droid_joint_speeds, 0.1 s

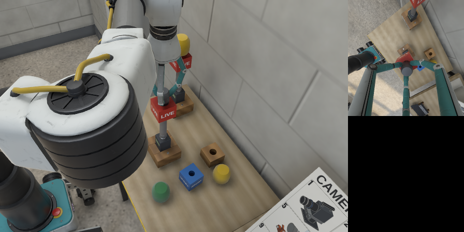R joints 106 45 -104 116 98 -82 130, 529 -157 290, 0 1 -100, 49 -87 0, 28, tips 0 -18 199, 20 9 199, -18 11 199. Torso joints 406. Camera 305 -649 864, 30 56 -77, 90 -43 3

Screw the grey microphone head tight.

[0.00, 0.00, 0.00, 0.00, 0.00, 0.00, 0.00, 0.93, 0.000, 0.000, 0.000, -0.010, 0.008, 0.000, 0.000, 0.000, 0.000, 0.000]
